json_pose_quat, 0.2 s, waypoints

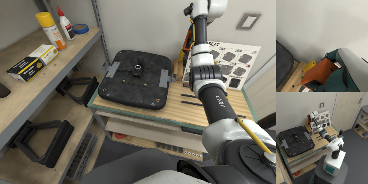R 610 -561 329, 4 1 -100, 87 -49 3, 36, tips 17 20 124, 24 71 125, 5 70 125, -11 43 56, -22 42 51. Base. Head -20 50. Camera 74 -31 677, 59 -22 -78, -34 -94 0
{"arm": {"position": [0.610, -0.561, 0.329], "rotation": [0.007, 0.862, 0.507, 0.019], "gripper": 0.036, "thumb": [0.017, 0.020, 0.124], "index": [0.024, 0.071, 0.125], "middle": [0.005, 0.070, 0.125], "ring": [-0.011, 0.043, 0.056], "little": [-0.022, 0.042, 0.051]}, "base": [0.000, 0.000, 0.000], "head": [-0.348, 0.873]}

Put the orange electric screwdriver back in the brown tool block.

{"arm": {"position": [0.612, -0.562, 0.320], "rotation": [0.006, 0.862, 0.507, 0.020], "gripper": 0.021, "thumb": [0.020, 0.054, 0.112], "index": [0.022, 0.053, 0.121], "middle": [0.005, 0.054, 0.119], "little": [-0.021, 0.041, 0.052]}}
